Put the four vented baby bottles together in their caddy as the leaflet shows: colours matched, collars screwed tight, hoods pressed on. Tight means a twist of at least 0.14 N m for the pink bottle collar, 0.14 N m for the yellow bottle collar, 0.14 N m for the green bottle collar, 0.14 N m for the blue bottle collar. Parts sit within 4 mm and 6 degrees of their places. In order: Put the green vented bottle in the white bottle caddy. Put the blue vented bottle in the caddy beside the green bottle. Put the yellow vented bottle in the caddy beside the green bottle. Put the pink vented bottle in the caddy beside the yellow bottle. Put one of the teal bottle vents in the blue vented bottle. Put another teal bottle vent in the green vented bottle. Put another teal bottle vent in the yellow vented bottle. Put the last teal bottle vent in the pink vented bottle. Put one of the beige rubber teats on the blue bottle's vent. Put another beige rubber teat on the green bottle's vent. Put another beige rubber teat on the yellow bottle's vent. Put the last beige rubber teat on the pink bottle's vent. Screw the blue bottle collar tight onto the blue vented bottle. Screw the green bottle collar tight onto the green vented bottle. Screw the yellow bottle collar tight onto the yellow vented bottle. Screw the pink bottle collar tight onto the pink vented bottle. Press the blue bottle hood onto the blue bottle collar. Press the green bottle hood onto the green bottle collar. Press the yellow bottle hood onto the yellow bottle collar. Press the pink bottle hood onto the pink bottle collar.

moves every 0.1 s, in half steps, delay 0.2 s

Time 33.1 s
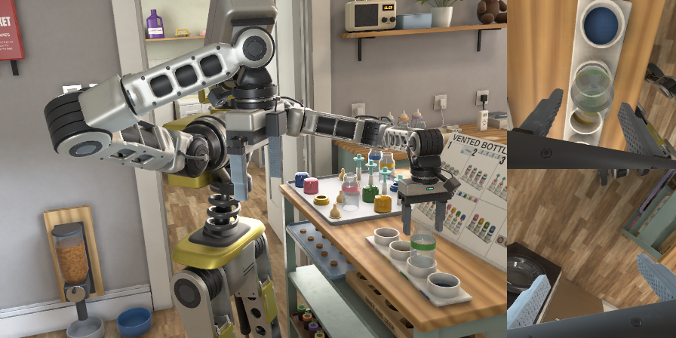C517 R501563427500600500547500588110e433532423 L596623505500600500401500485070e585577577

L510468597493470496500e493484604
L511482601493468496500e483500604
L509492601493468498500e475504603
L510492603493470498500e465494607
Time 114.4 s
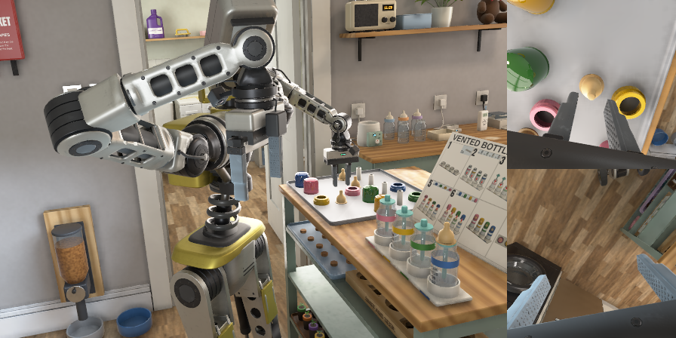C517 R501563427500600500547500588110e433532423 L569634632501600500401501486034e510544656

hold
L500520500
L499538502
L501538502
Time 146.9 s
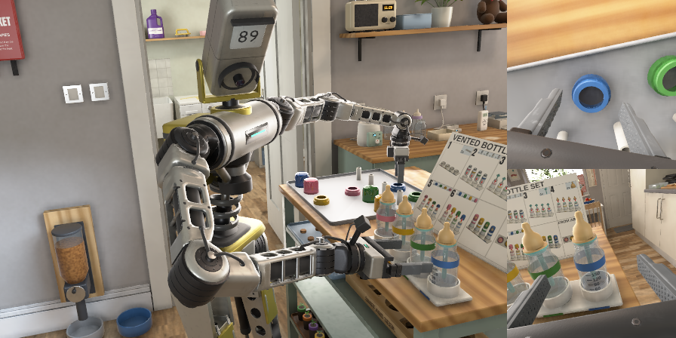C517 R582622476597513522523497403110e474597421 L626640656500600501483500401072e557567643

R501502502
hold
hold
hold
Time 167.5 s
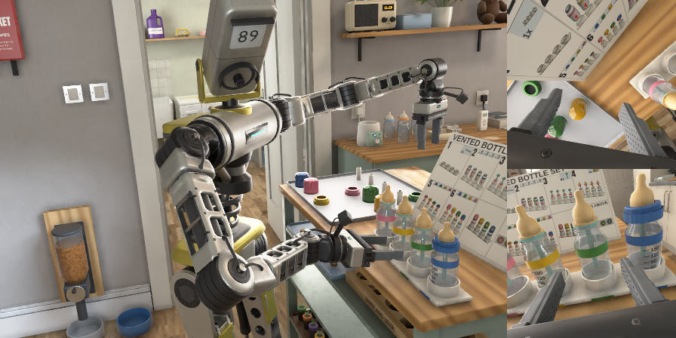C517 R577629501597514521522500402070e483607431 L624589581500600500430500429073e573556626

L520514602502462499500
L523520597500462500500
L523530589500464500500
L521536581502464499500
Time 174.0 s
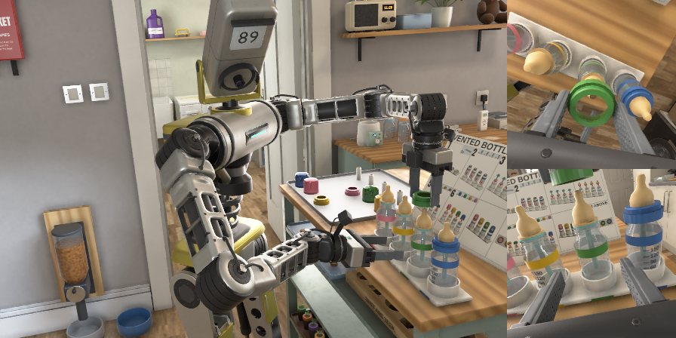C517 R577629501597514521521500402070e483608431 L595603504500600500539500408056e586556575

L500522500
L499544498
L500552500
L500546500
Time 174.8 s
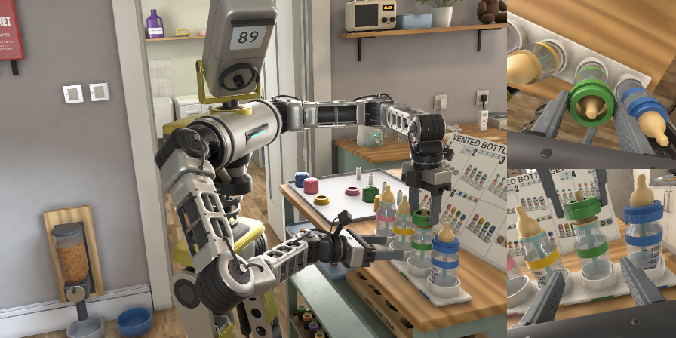C517 R577629501597514521521500402070e483608431 L595615504500600500540500408056e586562576

hold
hold
R521506502 L500502500
R547514506 L501504502
R570520512 L502506501
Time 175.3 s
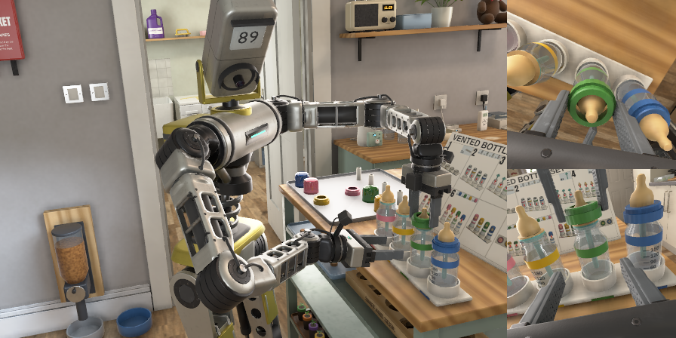C517 R577629501597514521521500402070e483608431 L595616504500600500540500408056e586562576

R579522515 L502506499
R566516515 L501506498
R547512512 L499508498
R531508508 L500508500
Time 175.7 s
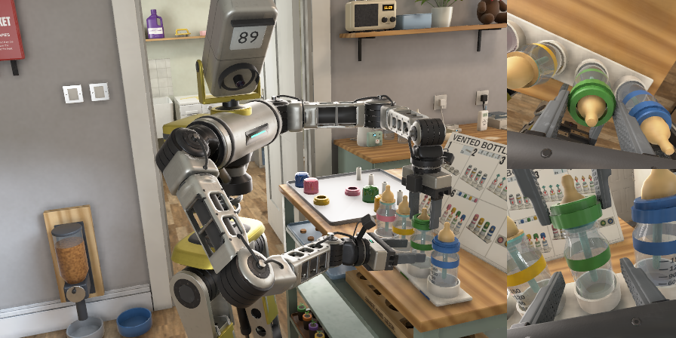C517 R591633503597514521521500402070e492610438 L596617504500600500540500408056e586563576

R522504504 L500508500
R511502503 L502510499
R504500501 L502512499
R500500500
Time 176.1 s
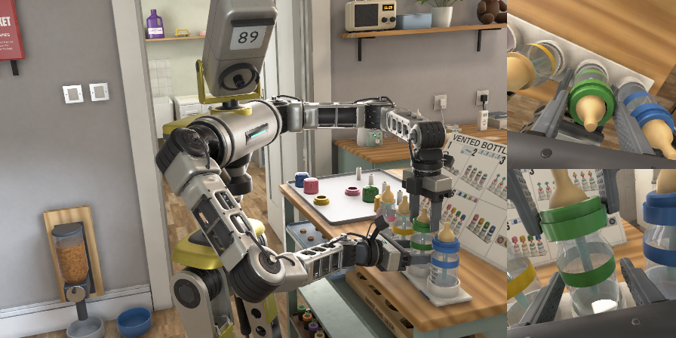C517 R599635505597514521521500402070e497610442 L596619504500600500540500408056e586564576

hold
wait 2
R500500500500500500460
R500500500500500500460
R502500499500500500460
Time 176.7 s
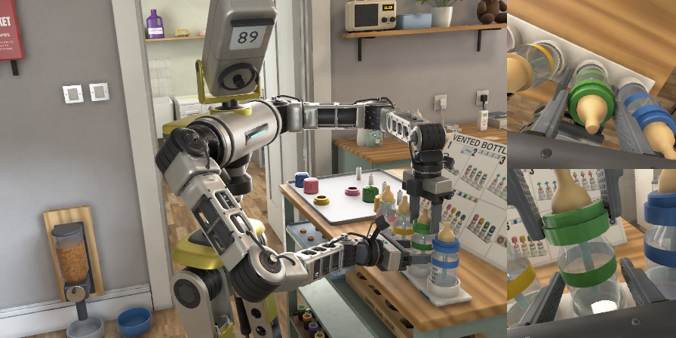C517 R599635505597514521521500402070e497610443 L596619504500600500540500408056e586564575

R500500500500500500490
R500500500500500500490 L502504499500510500500
R500500500500500500490 L502504499500528500500
L500504500500556500500
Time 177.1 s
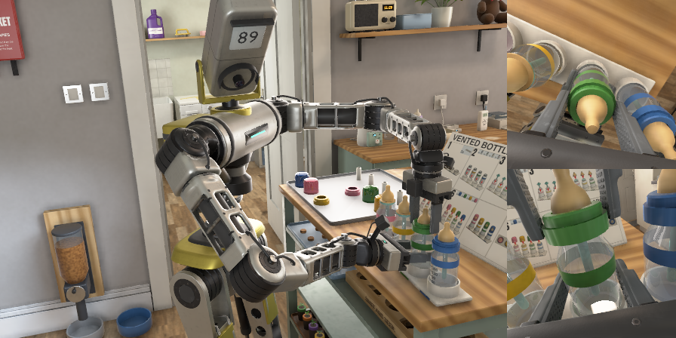C517 R599635505597514521521500402056e497610443 L596619504500600500540500408056e586564575

L500504500500582500500
L500504500500598500500
L500504500500604500500
L500504500500606500500
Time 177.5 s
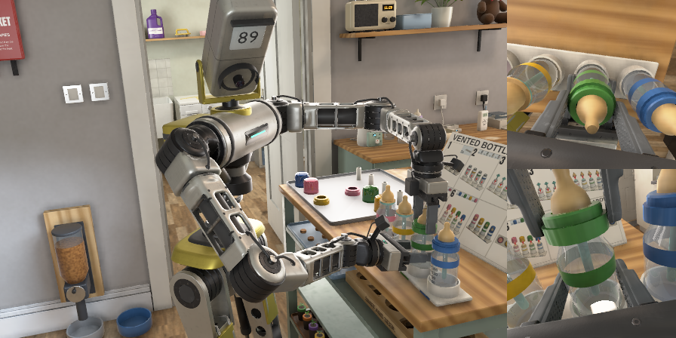C517 R599635505597514521521500402056e497610443 L596619504500600500502500400056e586564575

L500504500500606500500
L500504500500604500500
L500504500500604500500
L501504502500606500500
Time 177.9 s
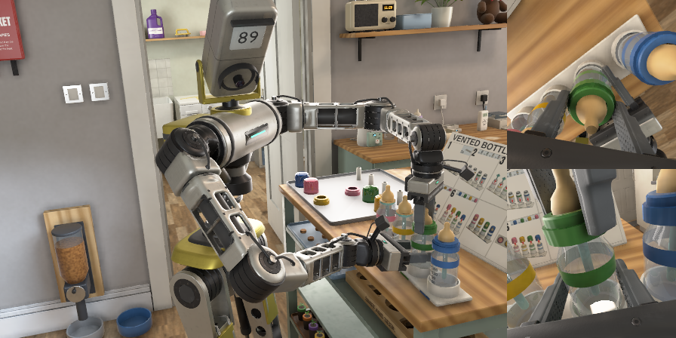C517 R599635505597514521521500402056e497611443 L596619504500600500439500420056e586564575

L501504502500606500500e501492502
L500502500500604500500
L500502500500604500500
L499502498499604498500
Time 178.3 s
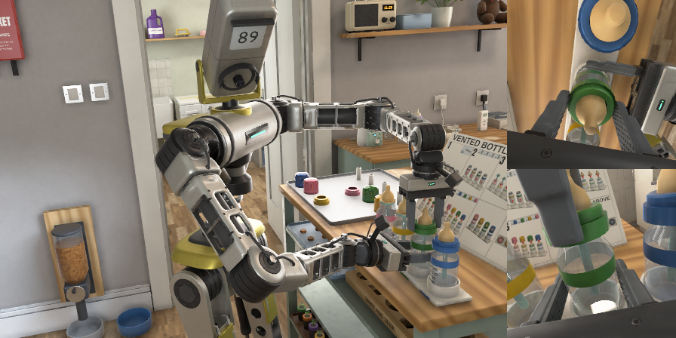C517 R599635505597514521521500402056e497610443 L596620504500600500400500495056e586564576

L499502498499604498500
L501502498500604500500
L501504498500604500500
L501504498500604500500
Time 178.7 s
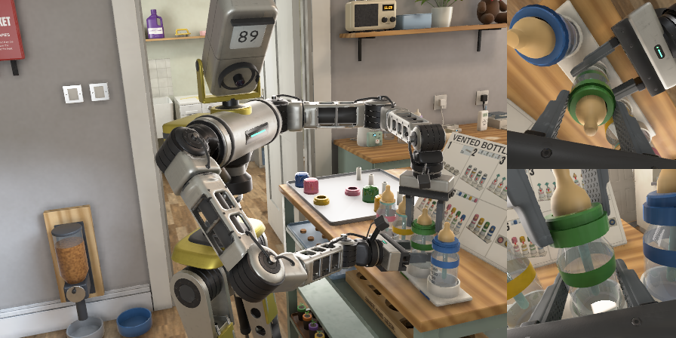C517 R599635505597513521521499402056e497610443 L596620504500600500425500566056e586563576

L499504498500604500500
L500504500498604501500
L500502500498604501500
L498502501500604500500
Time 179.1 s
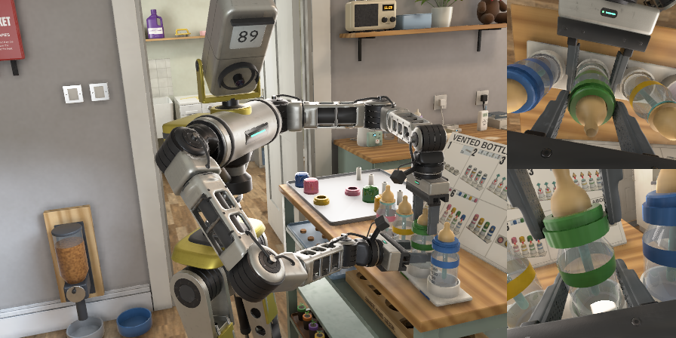C517 R599635505597514521521500402056e497610443 L596620504500600500493500600056e586563575

L498504501500604500500
L498504501500604500500
L498504501500604500500
L500504500500580500500
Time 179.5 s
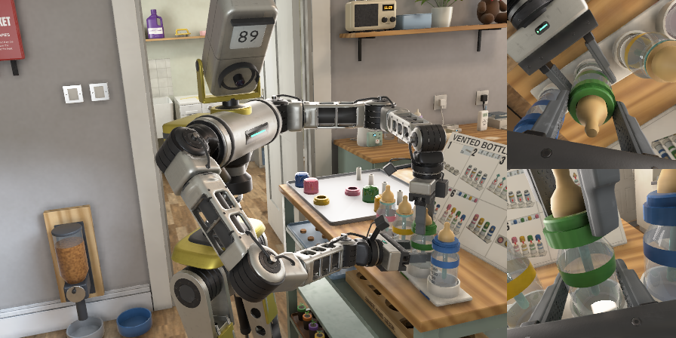C517 R599635505597514521521500402056e497610443 L596620504500600500565500576056e586563576

L500504500500540500500
L500504500500486500514
L498504501500434500513
L501502502500404500500
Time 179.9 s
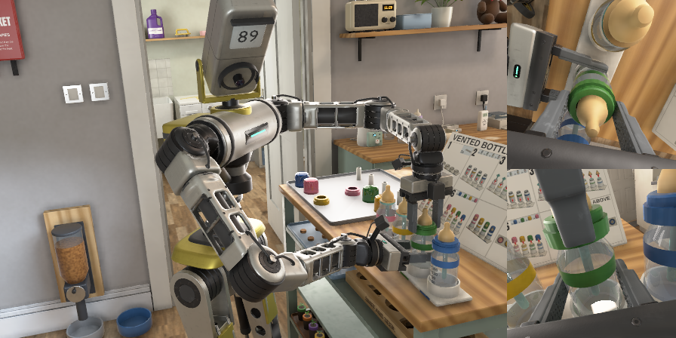C517 R599635505597514521521500402056e497610443 L596620504500600500595500530056e586564576

L502498501500396500500e501492502
L502498501500394500500
L500498500500394500500
L500500500500394500500
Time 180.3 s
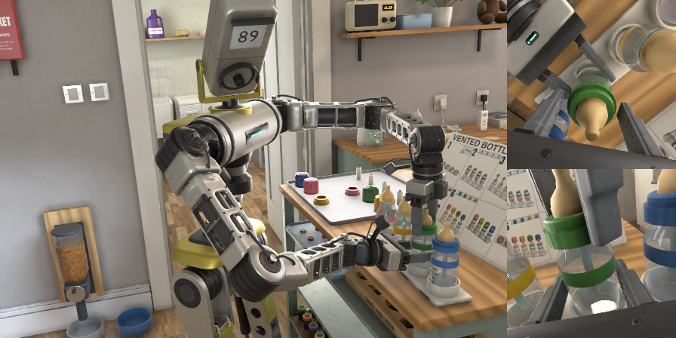C517 R599635505597514521521500402056e497610443 L596621504500600500568500573069e586563576

L500500500500394500500
L500500500500394500500
L500500500500394500500
L500500500500394500500
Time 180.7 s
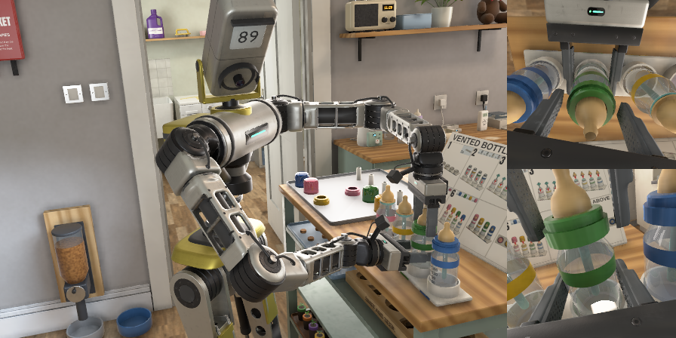C517 R599635505597514521521500402056e497610443 L596621504500600500496500600069e586563576

L500500500500394500500
L500500500500396500500
L500500500500396500500
L500500500500394500500
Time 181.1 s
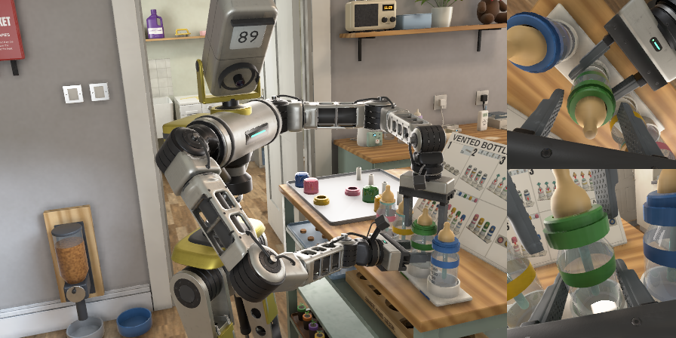C517 R599635505597514521521500402056e497610443 L596620504500600500426500568069e586564575

L499500498500394500500
L499500498500394500500
L500500500500394500500
L500500500500394500500
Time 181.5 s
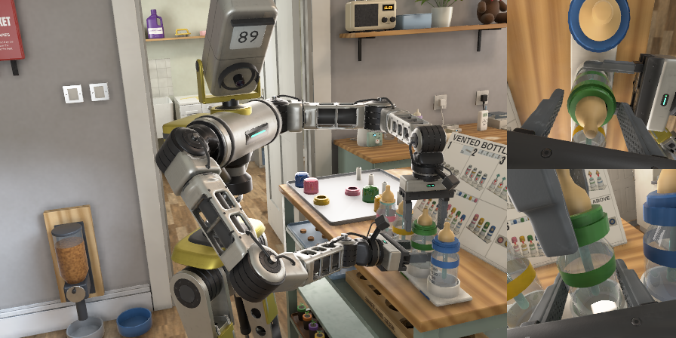C517 R599635505597514521521500402056e497610443 L596620504500600500401500486069e586564575

L500500500500394500500
L500500500502396499500e500492500
L501500502502396499500
L500500500500394500500
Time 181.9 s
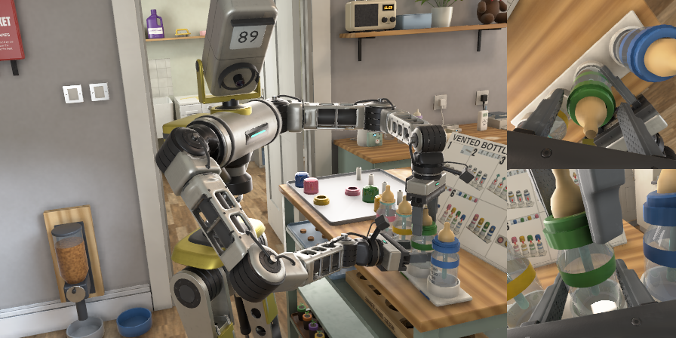C517 R599635505597514521521500402056e497610443 L596620504500600500440500420069e586565575

L500500500500394500500
L500500500500394500500
L500500500500394500500
L500500500500394500500
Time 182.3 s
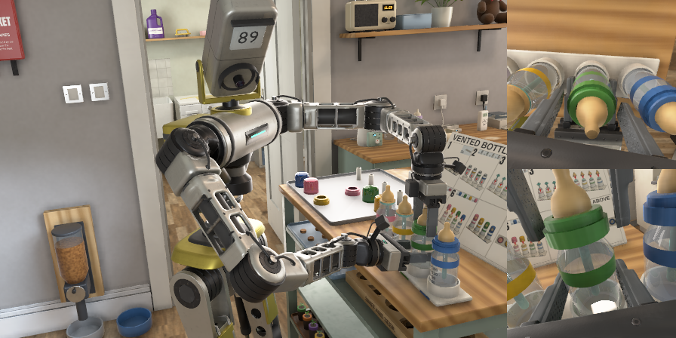C517 R599635505597514521521500402056e497610443 L596620504500600500515500401069e586564575

L501500502500394500500
L501500502500406500500
L500500500500426500500
L498500501500452500500
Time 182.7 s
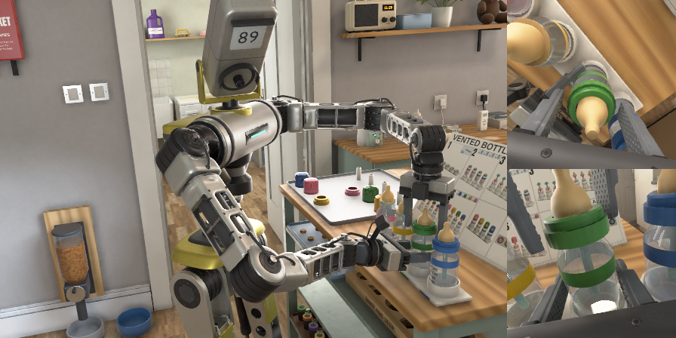C517 R599635505597514521521500402056e497610443 L596620504500600500581500441069e586565576

L498502501500478500500
hold
hold
hold
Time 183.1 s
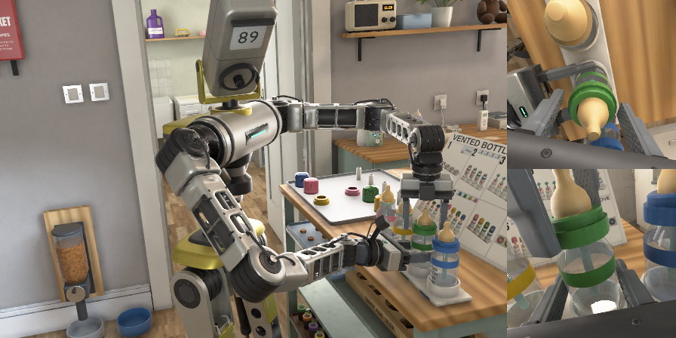C517 R599635505597514521521500402056e497610443 L596621504500600500597500475069e586565576

L500500500500500500460
L500500500500500500460
L500500500500500500460
L500500500500502500490
L500500500500526500490
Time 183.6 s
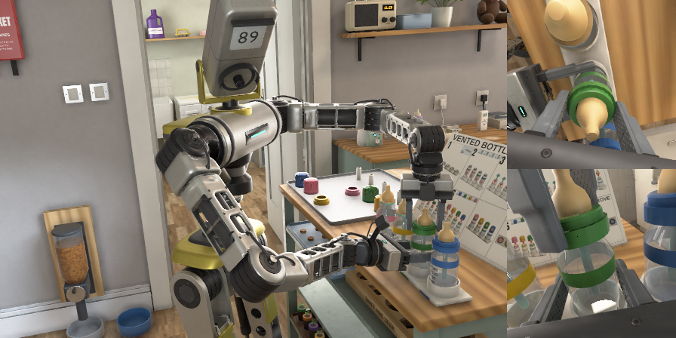C517 R599635505597514521521500402056e497610443 L596621504500600500597500476056e586565576

L499500498500566500490
L499500498500596500500
L499500498500606500500
L499500498500608500500
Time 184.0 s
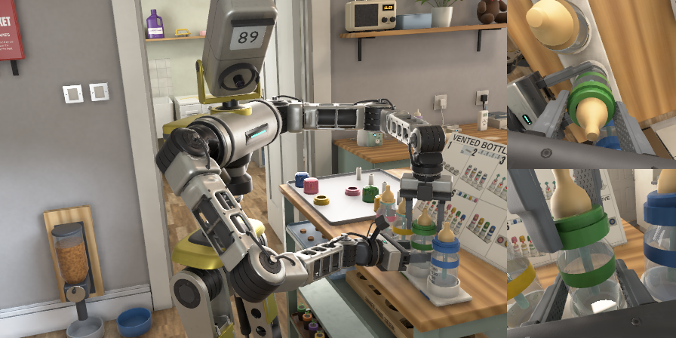C517 R599635505597514521521500402056e497610443 L596621504500600500593500462056e586565576

L500500500500608500500
L500500500500608500500
L500500500500608500500
L500500500500608500500
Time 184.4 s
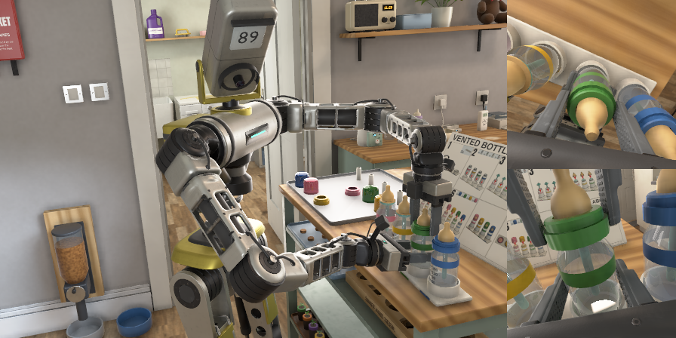C517 R599635505597514521521500402056e497610443 L596621504500600500539500408056e586565575

L498500501500608500500
L498500501500608500500
L498500501500608500500
L500500500500608500500e500492500
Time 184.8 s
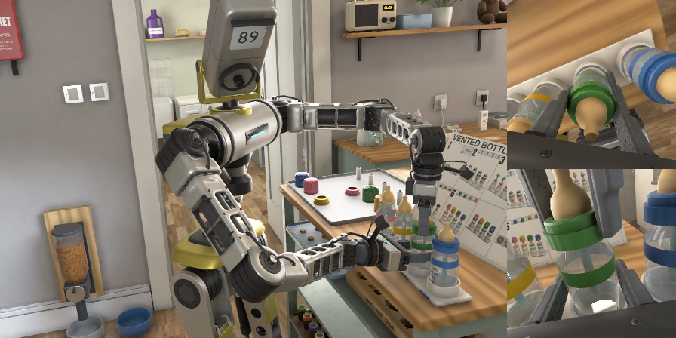C517 R599635505597514521521500402056e497610443 L596621504500600500461500408056e586565575

L500500500500608500500
L501500502500608500500
L501500502500608500500
L501500502500600500500
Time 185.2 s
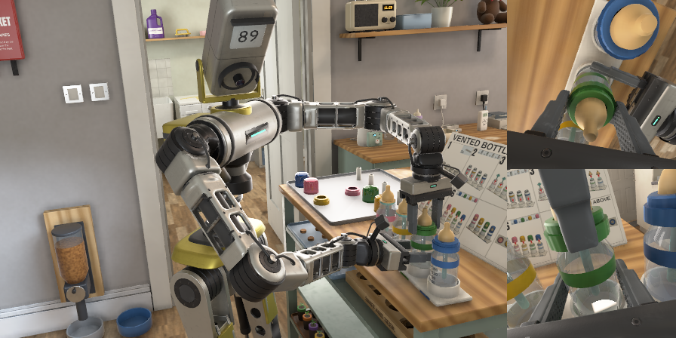C517 R599635505597514521521499402056e497610443 L596621504500600500403500474056e586564575

L501500502500584500500
L500500500500564500500
L500500500500548500500
L498500499500532500500
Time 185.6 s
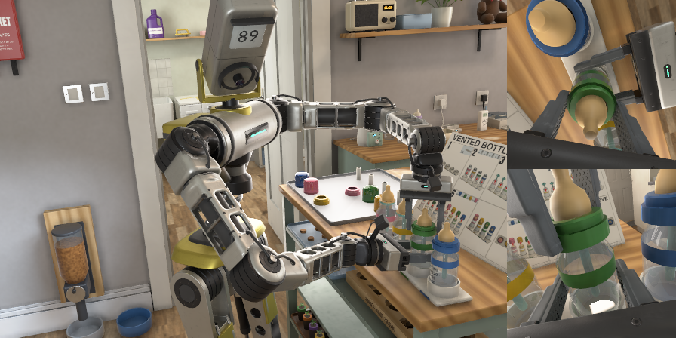C517 R599635504597514519519500402057e497610443 L596621504500600500409500542056e586564576

R501500502
hold
hold
R501500502500496500514 L500500500500504500515
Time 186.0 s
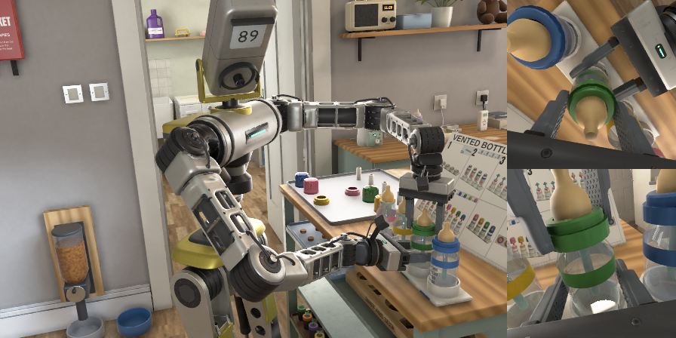C517 R599635505597514520520500402056e497610443 L596621504500600500421500561056e586564576

L500500500500504500512
hold
hold
R482494495 L501482502
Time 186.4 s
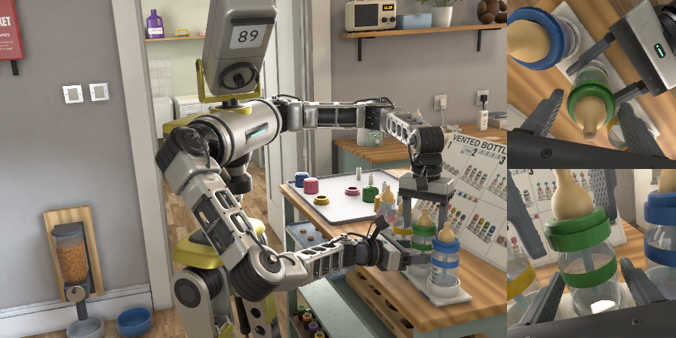C517 R599635505597514521521500402070e497610443 L596621504500600500422500562068e586564576

R451486487 L501454502
R422478480 L498424501
R405472481e442484450 L496406499
R411474510500496500500 L495400505
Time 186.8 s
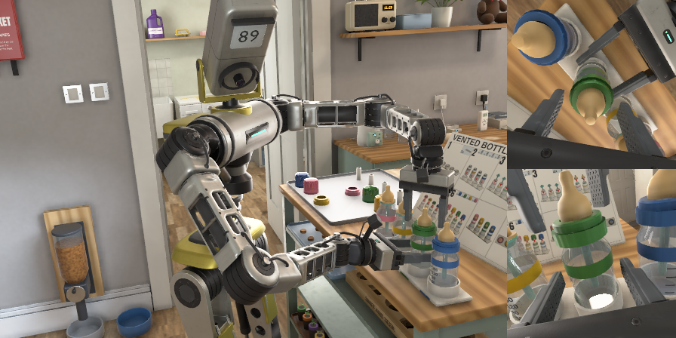C517 R592633503597514521522500402070e494610440 L596615504500600500422500563068e587562576

R435486557500488500500 L497400519
R460498586500482500500 L498420538500492500504
R476500586500484500500 L498452554500478500500
R487500560500488500500 L498486567501468502500
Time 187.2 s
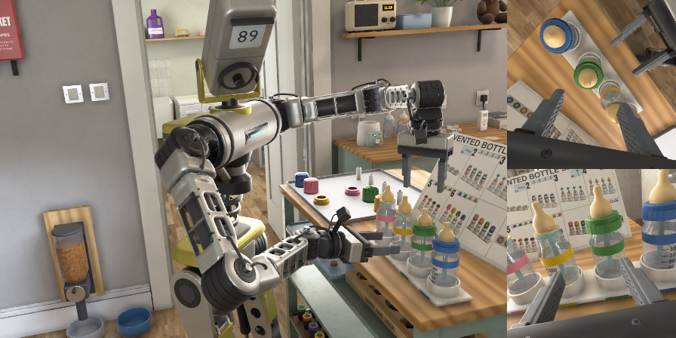C517 R576629509595514527527500404070e485608433 L595593507501600499422501562069e586552577

R495500526 L497512580501464502500
R500502506 L495528587502464499500
L492532589502464499500e486512591
R500500500 L490534590501464502500
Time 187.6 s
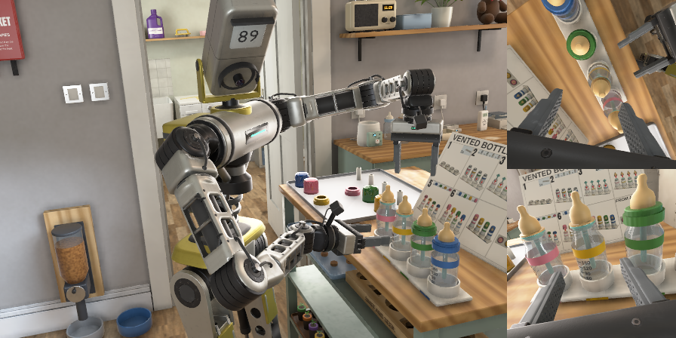C517 R573629519593514534534500406070e489611438 L594592523500600500409501542072e586551590

L490534592501464502500
L493536595500462500500
L494534599500462500500
L494532599501464502500
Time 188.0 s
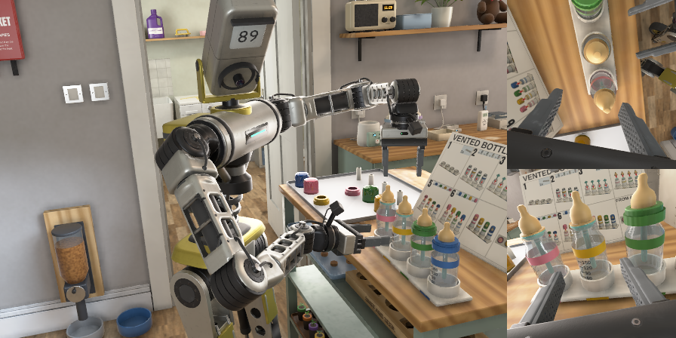C517 R573629519593514534534500406070e489611438 L593599542500600500401500516072e582555610

L496534597502464501500
L497534594502464499500
L497534592500464500500
L494532591500464500500
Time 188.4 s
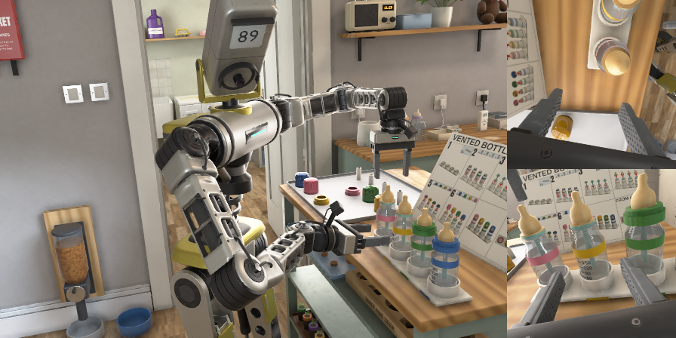C517 R573629519593514534534500406070e489611438 L592606564500600500401500488072e571559630

L492532589500464500500
L487532589500464500500
L478532587501464502500
L472532585502464501500
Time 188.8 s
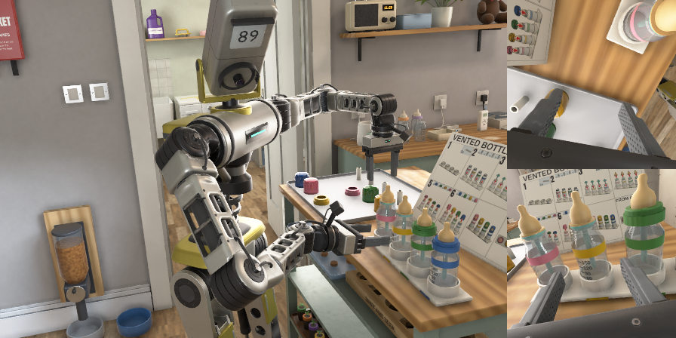C517 R573629519593514534534500406070e489611438 L590613583500600500408500462072e556561644

L467534582502464499500e415502538
L461534577500462500500e412502533
L453532571500462500500e410500527
L446532567500464500500e404494520
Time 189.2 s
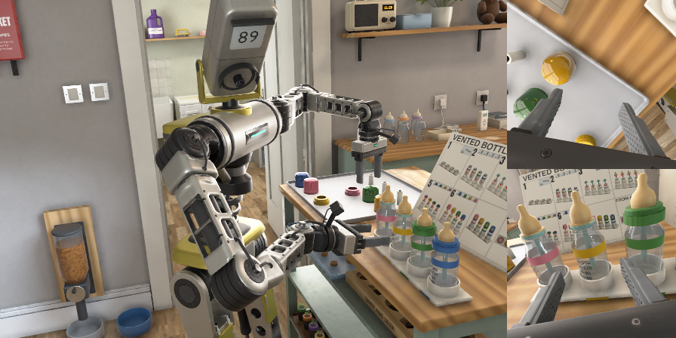C517 R573629519593514534534500406070e489611438 L584621601500600500422500438072e538561654

L438534567500464500500e398492514
L432534569500464500500e393490505
L427532566500464500500e391486497
L426532562501464502500e397492489
